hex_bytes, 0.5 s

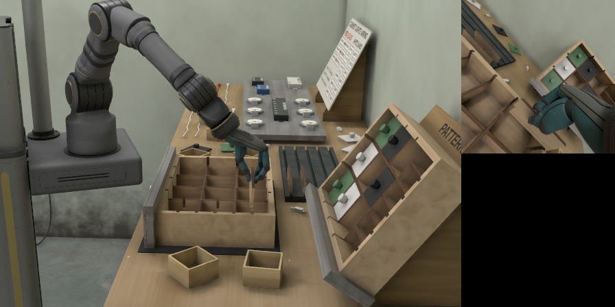R 53 467 1227, 5 100 -2, 100 -5 -3, 0, tips 13 32 103, 18 44 105, 4 45 105. Base. Camera 593, 0 32 95, 100 -1 0

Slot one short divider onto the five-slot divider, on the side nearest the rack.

8018078167E28027FDFFF800800800800800800800800800800800800
